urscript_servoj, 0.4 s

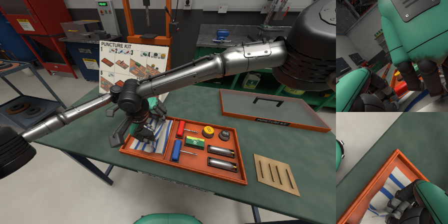R joints 121 5 -112 100 98 -68 14, 395 56 889, 1 -59 -81, 27 78 -56, 0, tips 16 46 120, 22 57 125, 4 55 125, -13 53 122, -28 54 109. L joints 72 40 -72 78 143 -67 -88, 497 29 889, -13 -57 -81, 18 79 -59, 0, tips 16 -48 122, 20 -59 126, 4 -54 125, -13 -50 122, -28 -53 109. Torso joints 211. Base. Head 0 34. Camera 160 0 1264, 72 0 -69, 0 -100 0
servoj([2.1050, 0.0890, -1.9499, 1.7453, 1.7103, -1.1881, 0.2366]) # right
rq_move(255) # right
set_thumb([0.016, 0.046, 0.120]) # right
set_index([0.022, 0.057, 0.125]) # right
set_middle([0.004, 0.055, 0.125]) # right
set_ring([-0.013, 0.053, 0.122]) # right
set_little([-0.028, 0.054, 0.109]) # right
servoj([1.2554, 0.6986, -1.2572, 1.3654, 2.4986, -1.1684, -1.5302]) # left
rq_move(255) # left
set_thumb([0.016, -0.048, 0.122]) # left
set_index([0.020, -0.059, 0.126]) # left
set_middle([0.004, -0.054, 0.125]) # left
set_ring([-0.013, -0.050, 0.122]) # left
set_little([-0.028, -0.053, 0.109]) # left
set_torso([0.211])
set_base([0.000, 0.000, 0.0000])
set_head([0.0011, 0.5995])

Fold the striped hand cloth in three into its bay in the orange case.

servoj([2.0889, 0.0806, -1.9632, 1.7388, 1.6929, -1.1760, 0.2437]) # right
set_thumb([0.019, 0.063, 0.112]) # right
set_index([0.020, 0.043, 0.119]) # right
set_middle([0.005, 0.049, 0.121]) # right
set_ring([-0.013, 0.052, 0.122]) # right
servoj([1.2381, 0.6942, -1.2513, 1.3595, 2.4769, -1.1663, -1.5420]) # left
set_thumb([0.018, -0.068, 0.111]) # left
set_index([0.020, -0.041, 0.119]) # left
set_middle([0.004, -0.048, 0.122]) # left
set_base([0.000, 0.000, 0.0003])
set_head([0.0012, 0.5978])
